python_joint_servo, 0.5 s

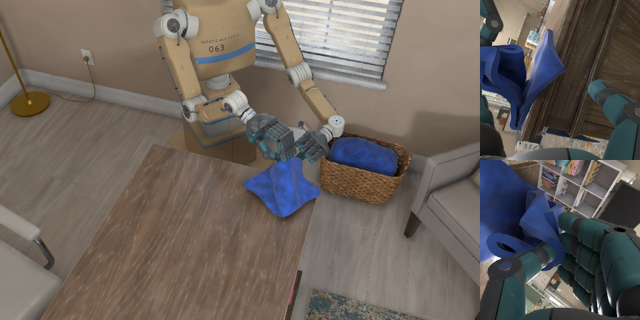R joints 42 4 97 16 -67 -31, 774 -80 932, 85 34 -41, 18 54 82, 0, tips 0 -15 180, 43 8 184, 14 8 184, -14 8 184, -43 8 184. L joints 42 13 49 99 -70 -67, 699 25 764, 29 -95 -11, -45 -3 -89, 147, tips 0 55 180, 43 -117 170, 14 -117 170, -14 -117 170, -43 -117 170. Torso joints 366. Camera 1728 -751 2145, -61 31 -73, 45 89 0
right.servo_j([0.737, 0.078, 1.700, 0.273, -1.167, -0.542])
right.gripper.move(0.000)
right.move_thumb(0.000, -0.015, 0.180)
right.move_index(0.043, 0.008, 0.184)
right.move_middle(0.014, 0.008, 0.184)
right.move_ring(-0.014, 0.008, 0.184)
right.move_little(-0.043, 0.008, 0.184)
left.servo_j([0.729, 0.224, 0.862, 1.720, -1.219, -1.162])
left.gripper.move(0.147)
left.move_thumb(0.000, 0.055, 0.180)
left.move_index(0.043, -0.117, 0.170)
left.move_middle(0.014, -0.117, 0.170)
left.move_ring(-0.014, -0.117, 0.170)
left.move_little(-0.043, -0.117, 0.170)
torso.move(0.366)

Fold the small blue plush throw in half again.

right.servo_j([0.913, 0.073, 1.579, 0.179, -1.393, -0.699])
right.move_thumb(0.000, 0.001, 0.175)
right.move_index(0.043, 0.002, 0.181)
right.move_middle(0.014, 0.002, 0.181)
right.move_ring(-0.014, 0.002, 0.181)
right.move_little(-0.043, 0.002, 0.181)
left.servo_j([0.728, 0.224, 0.862, 1.721, -1.220, -1.163])
left.gripper.move(0.150)
left.move_thumb(0.000, 0.056, 0.180)
left.move_index(0.043, -0.121, 0.168)
left.move_middle(0.014, -0.121, 0.168)
left.move_ring(-0.014, -0.121, 0.168)
left.move_little(-0.043, -0.121, 0.168)
